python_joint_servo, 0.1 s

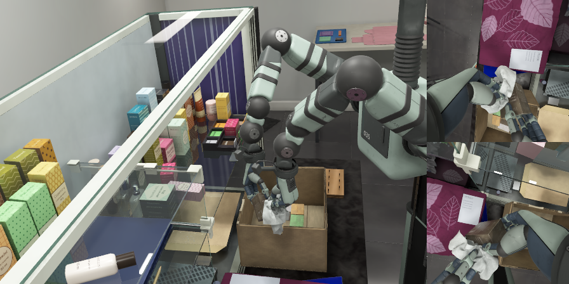R joints 130 17 36 110 25 -22 62, 448 -47 339, -27 71 -64, 40 -52 -75, 46, tips 14 13 105, 17 72 107, 2 69 106, -11 69 102. L joints 137 1 43 114 27 -23 142, 431 1 357, 37 -58 -73, 39 -61 69, 0, tips 9 -37 103, 18 -41 105, 3 -43 108, -10 -38 102. Torso joints 824. Base. Camera 702 966 1093, -11 -88 -46, -98 19 -11
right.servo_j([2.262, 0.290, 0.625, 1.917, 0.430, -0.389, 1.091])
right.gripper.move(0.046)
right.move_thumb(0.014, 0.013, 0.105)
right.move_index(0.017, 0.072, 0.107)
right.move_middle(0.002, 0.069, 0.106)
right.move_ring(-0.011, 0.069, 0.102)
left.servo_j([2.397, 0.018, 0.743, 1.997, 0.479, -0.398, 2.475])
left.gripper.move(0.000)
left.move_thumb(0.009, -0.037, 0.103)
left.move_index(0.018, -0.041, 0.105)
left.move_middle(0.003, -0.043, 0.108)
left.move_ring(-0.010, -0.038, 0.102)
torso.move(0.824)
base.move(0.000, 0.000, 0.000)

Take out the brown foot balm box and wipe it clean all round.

right.gripper.move(0.030)
right.move_thumb(0.016, 0.042, 0.097)
right.move_index(0.017, 0.062, 0.106)
right.move_middle(0.003, 0.053, 0.103)
right.move_ring(-0.011, 0.066, 0.102)
left.servo_j([2.382, 0.006, 0.740, 1.972, 0.476, -0.412, 2.463])
left.move_thumb(0.016, -0.064, 0.089)
left.move_index(0.015, -0.024, 0.096)
left.move_middle(0.004, -0.029, 0.099)
